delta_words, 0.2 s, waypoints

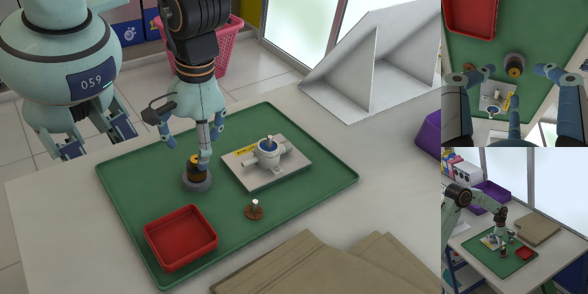R -31 430 467, -1 100 0, -29 0 96, 72, tips 0 -44 147, 38 22 147, -38 22 147. Camera 531, 2 68 73, 100 -3 0

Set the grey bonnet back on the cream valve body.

R right 1 down 7 near 1 tipaway 0 open 1t500500500i500500500m499500500
